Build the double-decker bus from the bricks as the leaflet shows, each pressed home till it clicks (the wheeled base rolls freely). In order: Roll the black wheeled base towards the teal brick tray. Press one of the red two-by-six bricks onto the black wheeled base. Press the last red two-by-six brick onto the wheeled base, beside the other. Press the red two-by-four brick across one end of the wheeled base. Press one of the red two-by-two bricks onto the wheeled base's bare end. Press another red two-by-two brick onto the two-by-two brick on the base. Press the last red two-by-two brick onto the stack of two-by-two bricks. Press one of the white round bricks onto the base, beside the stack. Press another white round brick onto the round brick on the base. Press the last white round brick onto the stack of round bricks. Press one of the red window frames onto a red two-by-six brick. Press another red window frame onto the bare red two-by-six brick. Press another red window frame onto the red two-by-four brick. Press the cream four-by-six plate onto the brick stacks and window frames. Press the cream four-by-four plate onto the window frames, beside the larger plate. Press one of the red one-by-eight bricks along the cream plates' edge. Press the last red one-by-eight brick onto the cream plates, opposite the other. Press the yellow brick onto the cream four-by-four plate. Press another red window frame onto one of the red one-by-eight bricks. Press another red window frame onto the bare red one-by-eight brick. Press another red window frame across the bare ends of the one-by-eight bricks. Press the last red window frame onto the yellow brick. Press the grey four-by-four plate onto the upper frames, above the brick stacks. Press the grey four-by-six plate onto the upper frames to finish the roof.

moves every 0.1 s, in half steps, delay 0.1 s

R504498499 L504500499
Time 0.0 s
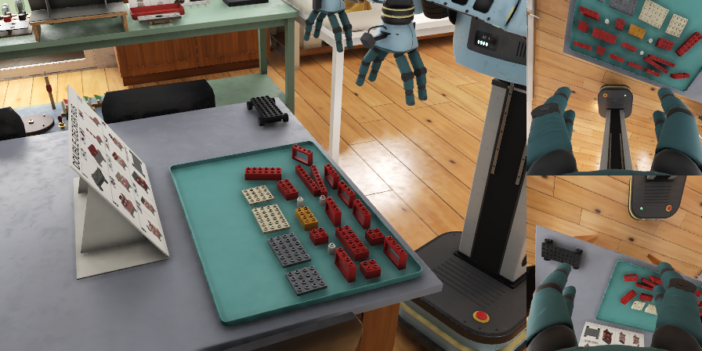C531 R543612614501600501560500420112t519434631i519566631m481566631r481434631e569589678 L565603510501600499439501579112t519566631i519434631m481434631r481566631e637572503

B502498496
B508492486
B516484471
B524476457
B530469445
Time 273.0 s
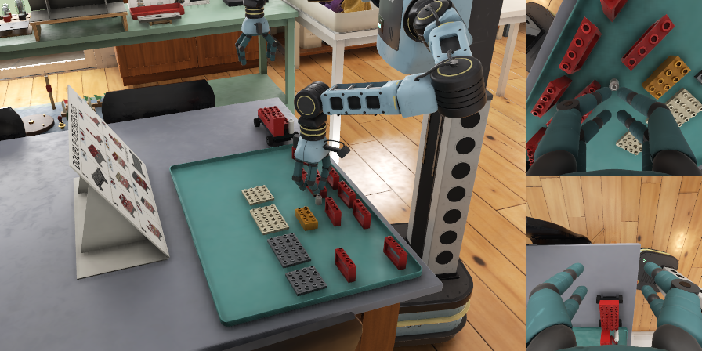C531 R493645679500600501596500530080t519452631i519548631m481548631r481452631e548603730 L526672526501600500446501416006t518511631i519489631m481488631r481512631e592597492

hold
L502504501
L503508499
L503512499
L503512499
L502510501
hold
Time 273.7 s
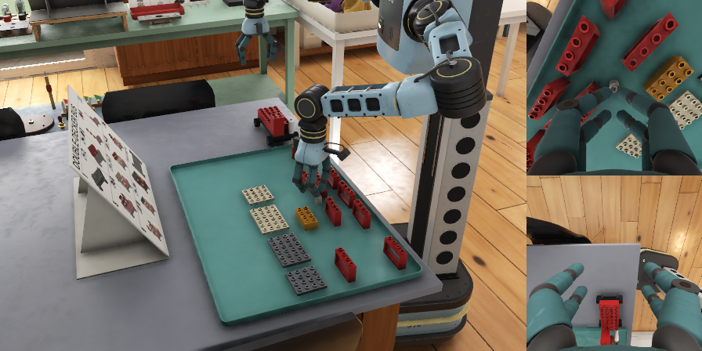C531 R493645679500600501596500530080t519452631i519548631m481548631r481452631e548603730 L526674526501600501446501416006t518511631i519489631m481488631r481512631e592597492

hold
hold
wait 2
L502502501
L502504501
L502506501
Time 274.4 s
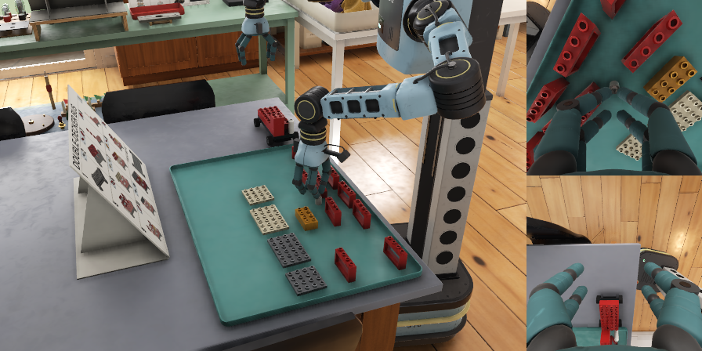C531 R493645679500600501596500530080t519452631i519548631m481548631r481452631e548603730 L526675526501600500446501416006t518511631i519489631m481488631r481512631e592598492

L503506499
L503506499
L503506499
L502506501
L502508501
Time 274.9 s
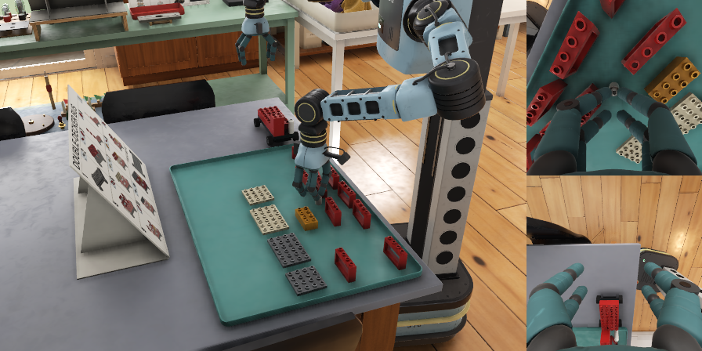C531 R493645679500600501596500530080t519452631i519548631m481548631r481452631e548603730 L526676526501600500446501416006t518511631i519489631m481488631r481512631e592598492

L502508501
L502510501
L502510501
L502510501
L502508501
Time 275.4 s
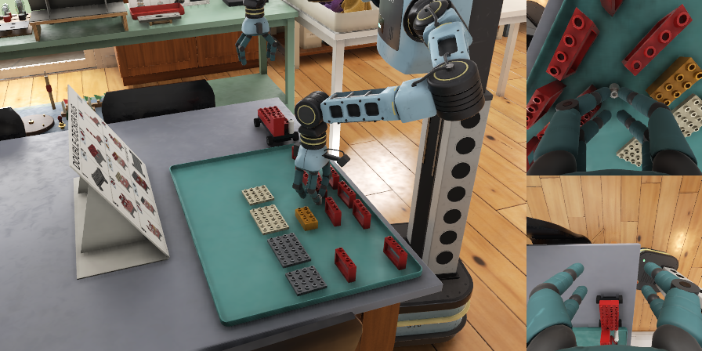C531 R493645679500600501596500530080t519452631i519548631m481548631r481452631e548603730 L526678526501600500446501416008t518512631i519488631m481488631r481512631e591599492

L500506500
hold
hold
hold
hold
hold
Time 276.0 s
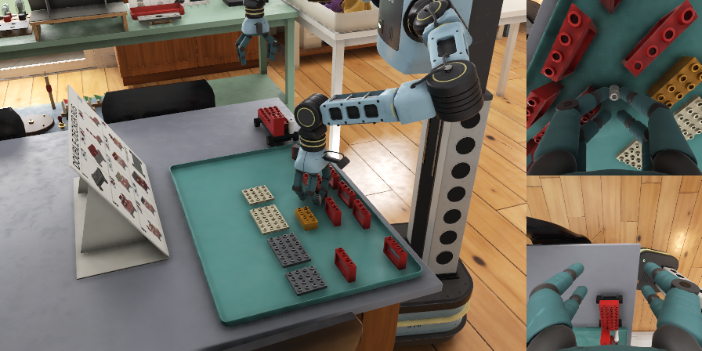C531 R493645679500600501596500530080t519452631i519548631m481548631r481452631e548603730 L526679526501600500446501416008t518512631i519488631m481488631r481512631e591599492

hold
hold
hold
hold
hold
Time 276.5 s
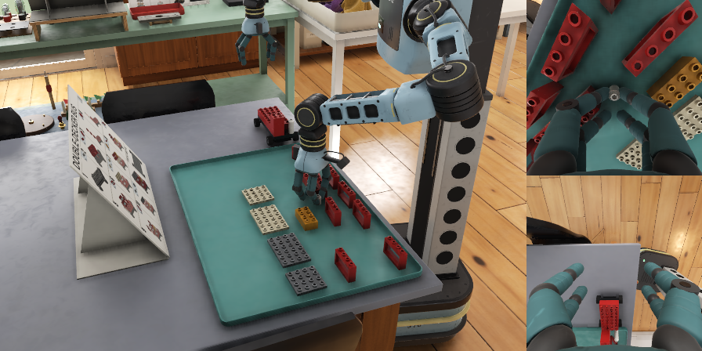C531 R493645679500600501596500530080t519452631i519548631m481548631r481452631e548603730 L526679526501600500446501416008t518512631i519488631m481488631r481512631e591599492

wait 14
L502494501
L502488501
L502486501
L503488499
L503492499
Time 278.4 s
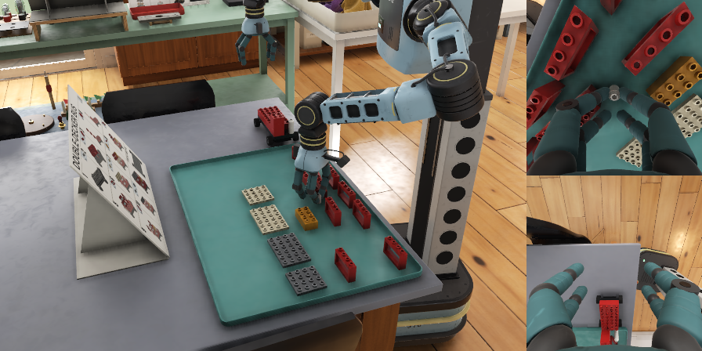C531 R493645679500600501596500530080t519452631i519548631m481548631r481452631e548603730 L526678526500600501446501416008t518512631i519488631m481488631r481512631e591599492

hold
hold
L502498501
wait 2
L502492501
L501484503
L501472503
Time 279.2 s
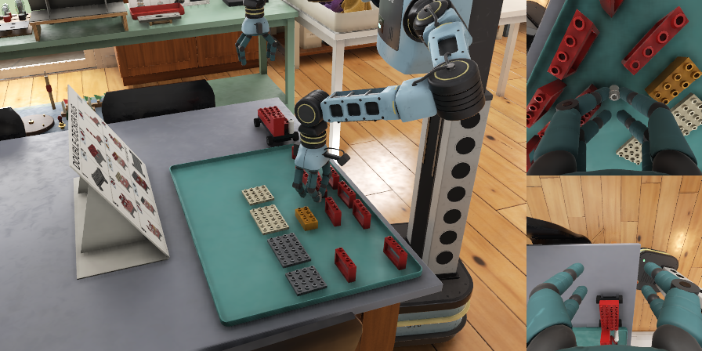C531 R493645679500600501596500530080t519452631i519548631m481548631r481452631e548603730 L526677526501600500446501416008t518512631i519488631m481488631r481512631e592598492

L499464506
L494462513
L490466522500504500500
L486474531500518500500
L483480534500532500500
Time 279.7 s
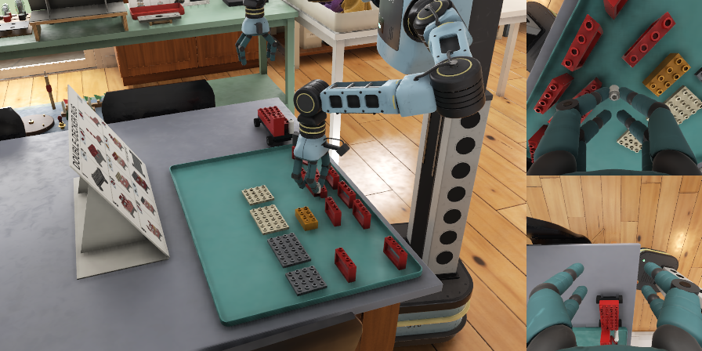C531 R493645679500600501596500530080t519452631i519548631m481548631r481452631e548603730 L526670528500600500445501416008t518512631i519488631m481488631r481512631e592597492

L481486537500542500500
L481492537500546500500
L481496537500548500500
L481498537500548500500
L481498537500548500500
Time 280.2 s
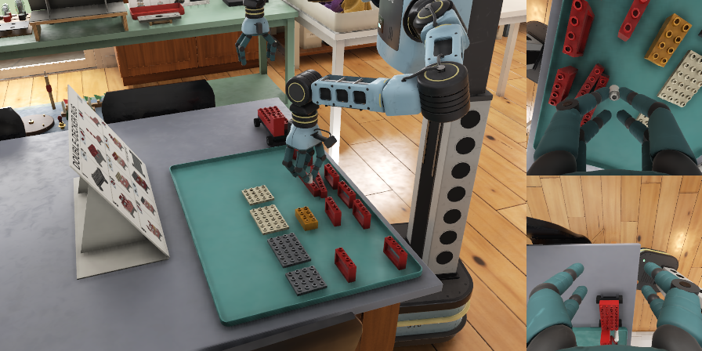C531 R493645679500600501596500530080t519452631i519548631m481548631r481452631e548603730 L522668535501600500425501433008t518512631i519488631m481488631r481512631e586600494

L480498539500548500500
L482498540500548500500e461510513
L484498541500550500500
L486496542499548502500
L486496542499548502500
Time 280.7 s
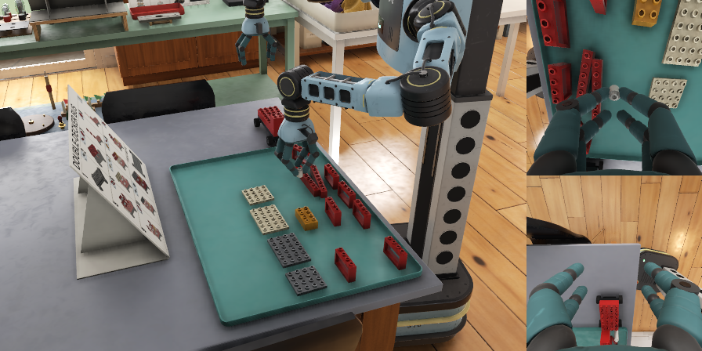C531 R493645679500600501596500530080t519452631i519548631m481548631r481452631e548603730 L518668543501600500407501462008t518512631i519488631m481488631r481512631e578603496

L487496543502548501500
L489498543502548501500
L492496542500548500500
L495496544500548500500
L498494543500548500500
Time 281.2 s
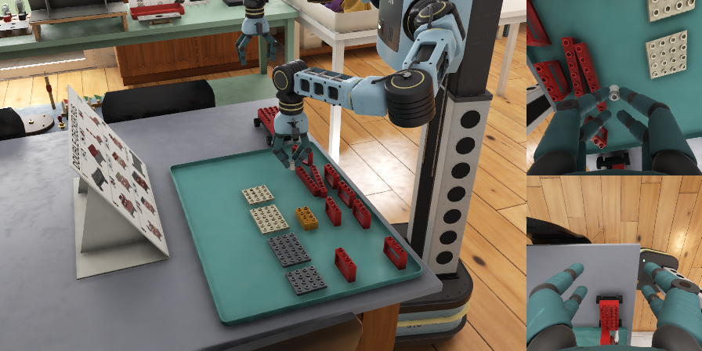C531 R493645679500600501596500530080t519452631i519548631m481548631r481452631e548603730 L515667551501600500400501495008t518512631i519488631m481488631r481512631e572605500

L500494544500548500500
L500494544500550500500
L500492544500550500500
L500492544502548501500
L502494545502548501500
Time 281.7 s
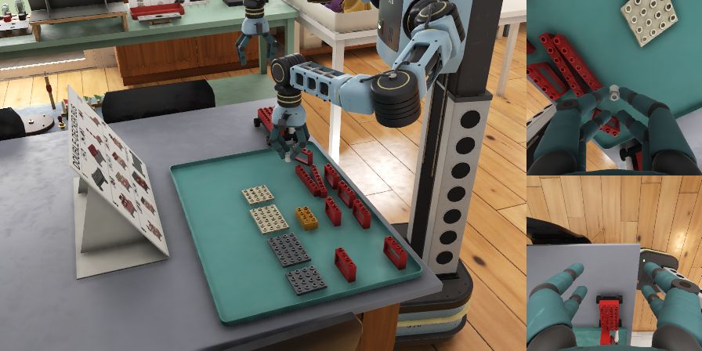C531 R493645679500600501596500530080t519452631i519548631m481548631r481452631e548603730 L515666560501600499404501529008t518512631i519488631m481488631r481512631e566607503

L500494544500548500500
L500494544500548500500
L500494544500548500500
L501496542500548500500
L502496540500544500500
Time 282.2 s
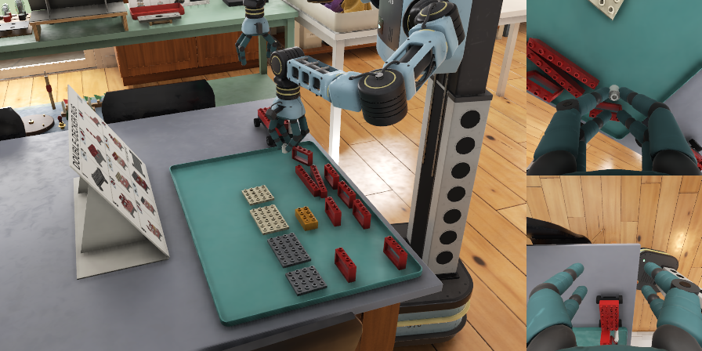C531 R493645679500600501596500530080t519452631i519548631m481548631r481452631e548603730 L515665569501600499419501559008t518512631i519488631m481488631r481512631e560608508

L500496533500536500500
L500496524502528501500
L502496516502520501500
L502498510
L502498505500506500500
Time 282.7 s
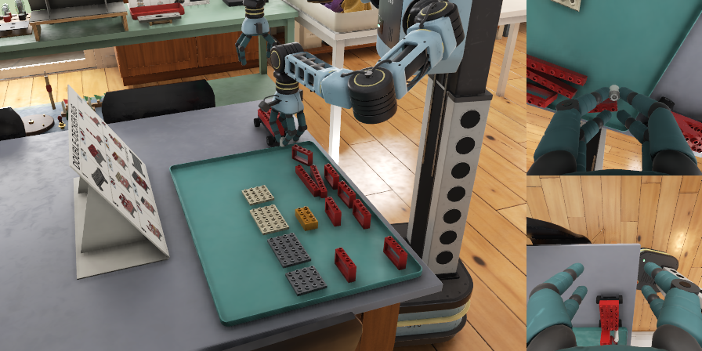C531 R493645679500600501596500530080t519452631i519548631m481548631r481452631e548603730 L514664575500600499437501577008t518512631i519488631m481488631r481512631e556609511

hold
hold
L503500499
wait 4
L503500497
hold
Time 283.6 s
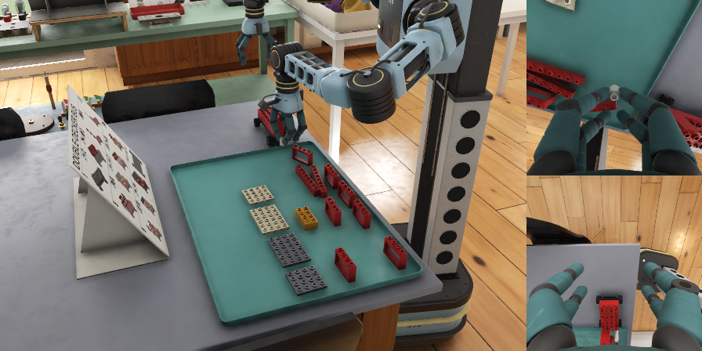C531 R493645679500600501596500530080t519452631i519548631m481548631r481452631e548603730 L515664576500600499439501579008t518512631i519488631m481488631r481512631e556609512

hold
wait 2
L507494510500502500500
L513486524
L524476544500504500500
L532470561500506500500
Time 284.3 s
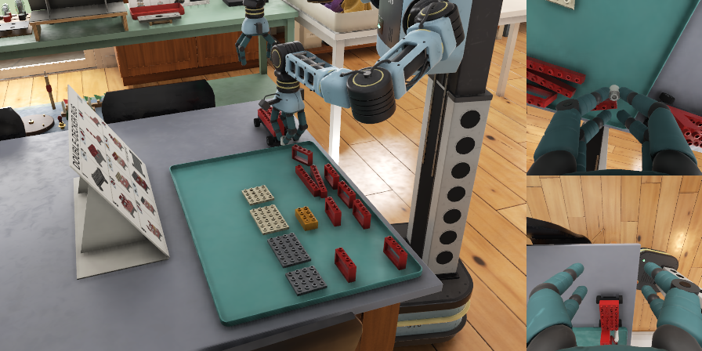C531 R493645679500600501596500530080t519452631i519548631m481548631r481452631e548603730 L515664577500600499439501579008t518512631i519488631m481488631r481512631e556609512

L537464569500506500500
L538464572500508500500
L532466576
L524474577500508500500
L514482581
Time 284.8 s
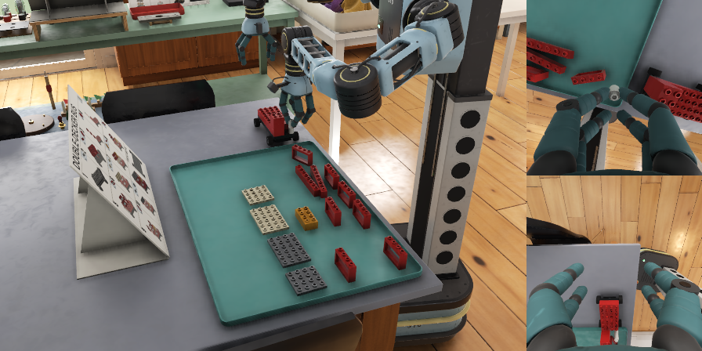C531 R493645679500600501596500530080t519452631i519548631m481548631r481452631e548603730 L522657590500600498443501582008t518512631i519488631m481488631r481512631e549609519

L505494581500506500500
L499508574
L497520560
L498526539
L501524518
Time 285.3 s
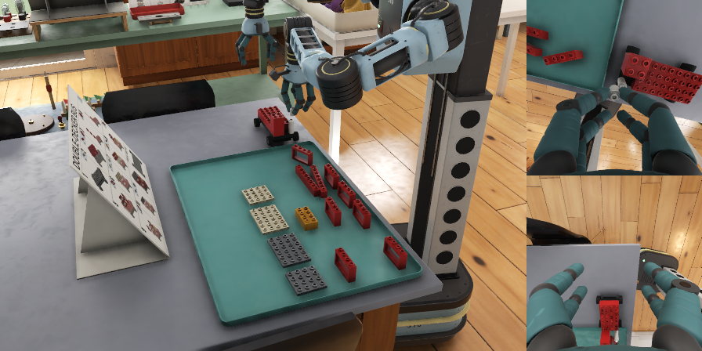C531 R493645679500600501596500530080t519452631i519548631m481548631r481452631e548603730 L523657606501600498445502584008t518512631i519488631m481488631r481512631e541610533

L502518505
hold
hold
hold
hold
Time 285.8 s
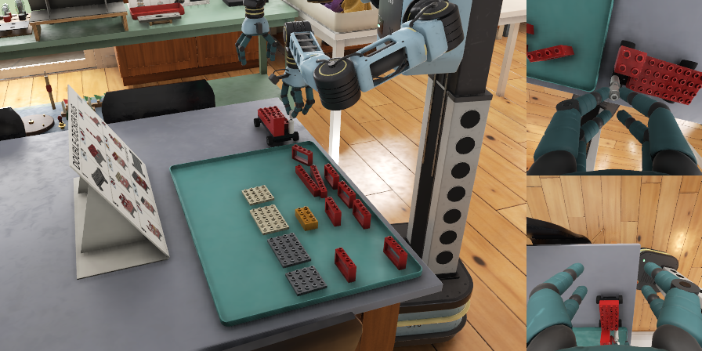C531 R493645679500600501596500530080t519452631i519548631m481548631r481452631e548603730 L522660608500600498445502584008t518512631i519488631m481488631r481512631e541611535

L499500497503500499500
L497502497
L497504497
L499504497
hold
hold
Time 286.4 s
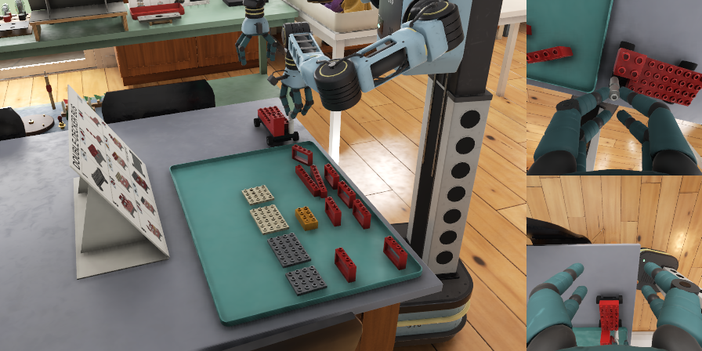C531 R493645679500600501596500529080t519452631i519548631m481548631r481452631e548603730 L522661608501600499446501584008t518512631i519488631m481488631r481512631e541612534

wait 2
L502500501
hold
L502502501
L501502498
L501504498
hold
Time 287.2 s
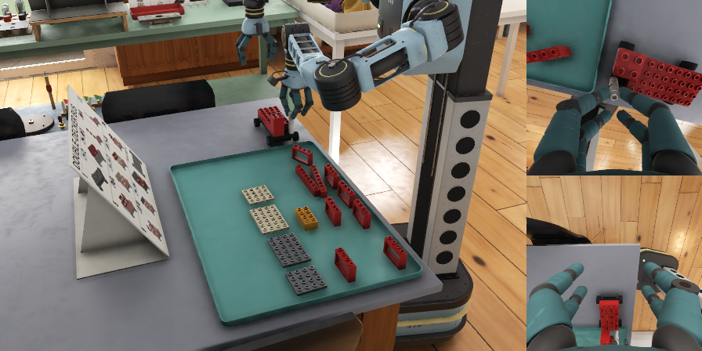C531 R493645679500600501596500530080t519452631i519548631m481548631r481452631e548603730 L522661608501600499445501584008t518512631i519488631m481488631r481512631e541612534

L503504499
hold
L503504499
hold
L502504496
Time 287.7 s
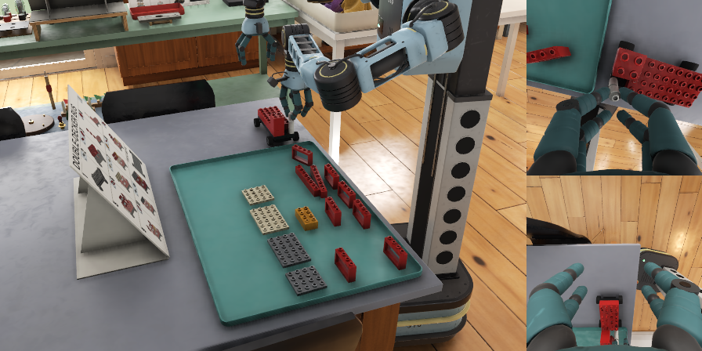C531 R493645679500600501596500530080t519452631i519548631m481548631r481452631e548603730 L522662608501600499445501584008t518512631i519488631m481488631r481512631e541612534

L502504496
L502504496
Li500501500
L503504499
L503504499t500499499
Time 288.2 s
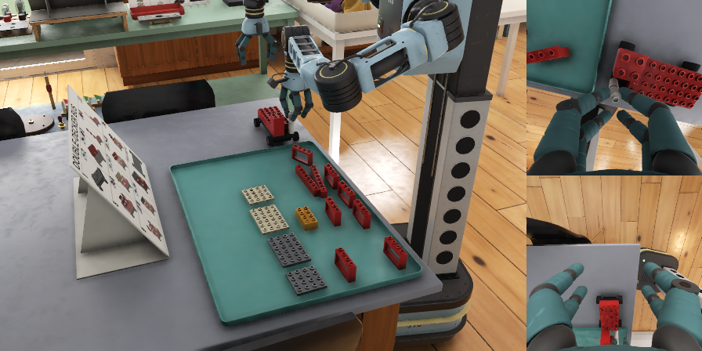C531 R493645679500600501596500530080t519452631i519548631m481548631r481452631e548603730 L522663608501600499446501584008t518512631i519488631m481488631r481512631e542612534

hold
hold
hold
Lt500506500i500495500m500494500r500506500
Lt500511500i500490500m500491500r500509500
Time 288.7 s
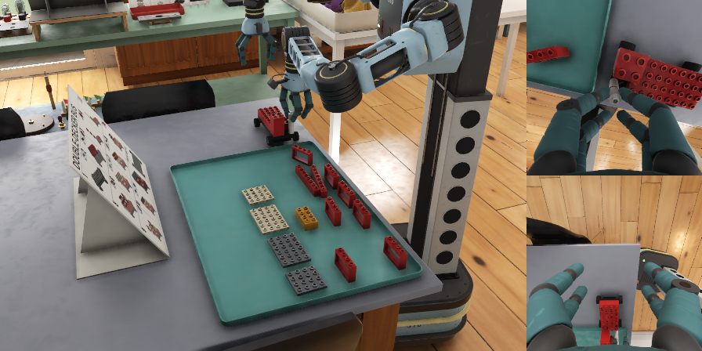C531 R493645679500600501596500530080t519452631i519548631m481548631r481452631e548603730 L522663608501600499445501584007t518512631i519488631m481488631r481512631e542613534

Lt500511500i500489500m500491500r500509500
Lt500505500i500494500
hold
Lm500499500r500501500
hold
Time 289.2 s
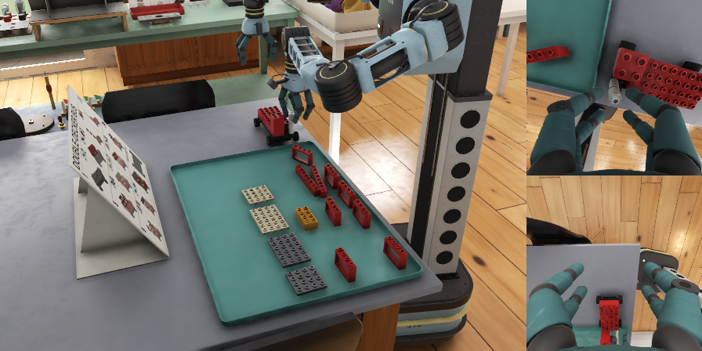C531 R493645679500600501596500530080t519452631i519548631m481548631r481452631e548603730 L522664608501600499445501584027t518522631i519478631m481479631r481521631e542613534

hold
L503492499
L503482497
L503472497
L503466497
L501466498
L501468498
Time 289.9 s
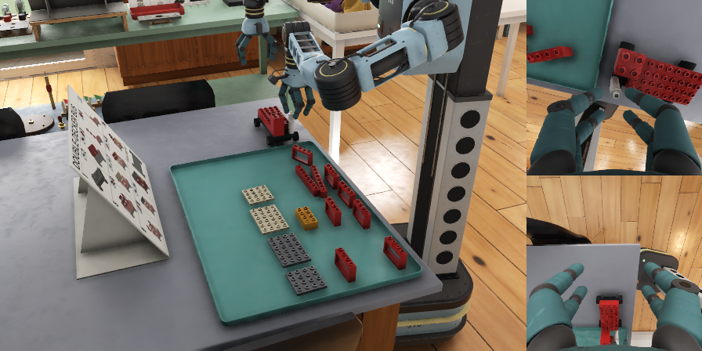C531 R493645679500600501596500530080t519452631i519548631m481548631r481452631e548603730 L522659608501600499446501584027t518522631i519478631m481479631r481521631e541611534

L502476501
L503482503502500501500
L504490506
hold
hold
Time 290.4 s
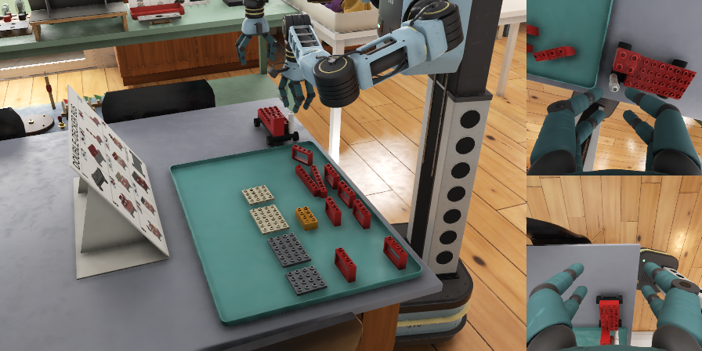C531 R493645679500600501596500530080t519452631i519548631m481548631r481452631e548603730 L522655609501600500445500584027t518522631i519478631m481479631r481521631e541609534

Lt500496501i500506500m500505500r500495500
hold
Lt500496500m500505500r500495500
Lt500494500i500506500m500505500r500495500
Lt500494500i500506500m500505500r500495500
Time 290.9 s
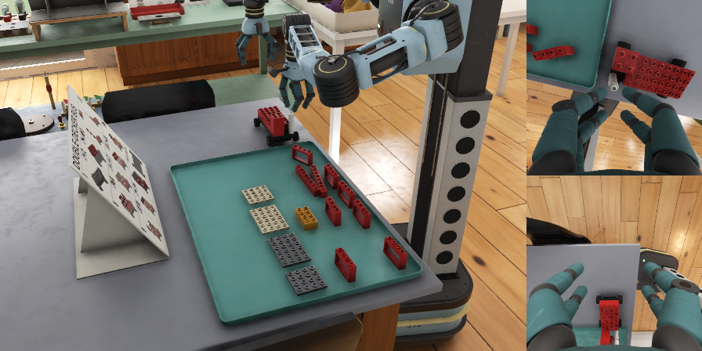C531 R493645679500600501596500530080t519452631i519548631m481548631r481452631e548603730 L522655609500600500445500584017t518517631i519484631m481484631r481516631e540609535

Lt500495500i500506500m500505500r500495500
Lt500494500i500506500m500505500r500495500
Lt500494500i500506500m500505500r500495500
Lt500494500i500506500m500505500r500495500
Lt500495500m500505500r500495500
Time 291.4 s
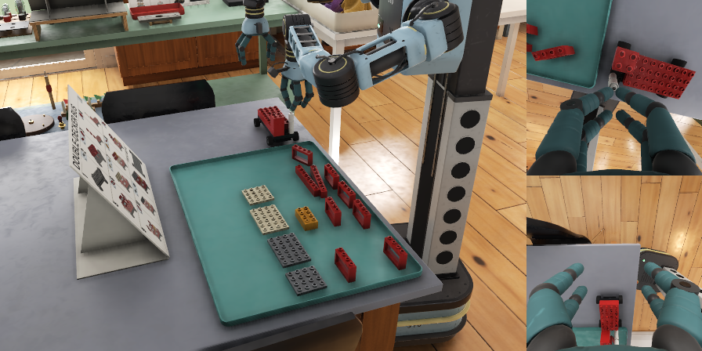C531 R493645679500600501596500530080t519452631i519548631m481548631r481452631e548603730 L522655609500600500446500584000t518508631i519492631m481491631r481509631e540609535

Lt500498499i500503499m500502499r500498499
Lt500493497i500510495m500509496r500491496
Lt500489494i500517491m500515492r500485492
Lt500486493i500521489m500520490r500480490
Li500521489m500519490r500481490
hold
Lr500482490
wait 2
L502500496
L502504495
L502506495
L502508496
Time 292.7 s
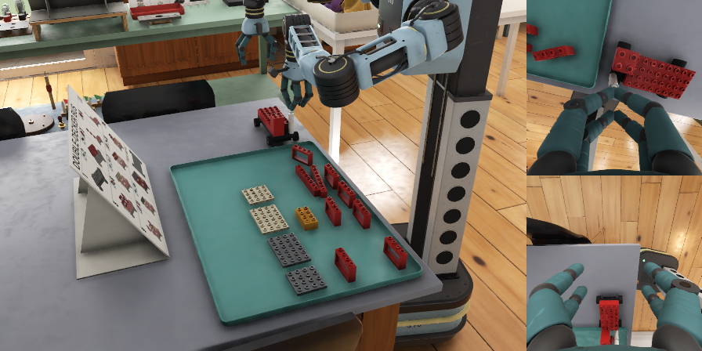C531 R493645679500600501596500530080t519452631i519548631m481548631r481452631e548603730 L522655609500600500446500584000t518505631i519495631m481495630r481505630e541609534

hold
L503504499
L503504499
L503504499
L503504499
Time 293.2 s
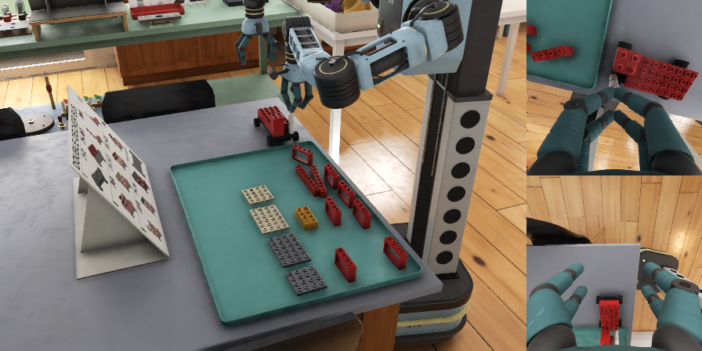C531 R493645679500600501596500530080t519452631i519548631m481548631r481452631e548603730 L522657608501600500446500584000t518505631i519495631m481495630r481505630e541610534

L503504499
L503504499
L501504498
L501504498
L503498499t500490496i500515493m500513494r500487494
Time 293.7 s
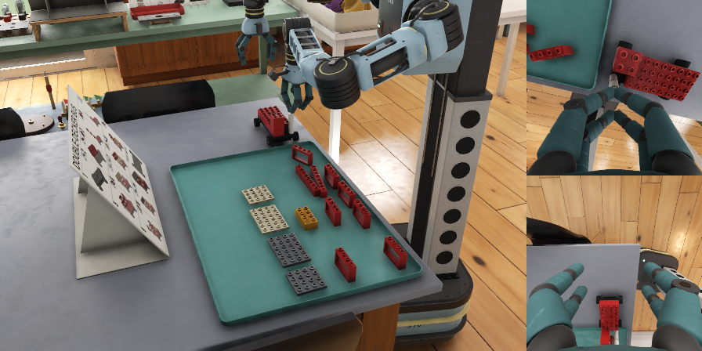C531 R493645679500600501596500530080t519452631i519548631m481548631r481452631e548603730 L522658609500600500446500584000t518505631i519495631m481495630r481505630e541610534

L503498499t500494498i500509496m500507497r500493497
Lt500493497i500510495m500508496r500492496
Li500512494m500510495r500490495
Lt500491496i500513494m500511495r500489495
Lt500490496i500514493m500513494r500487494
R503498497 Lt500490495i500516492m500514493r500486493
R505502485498500499500 L501496498t500489494i500517491m500515492r500485492
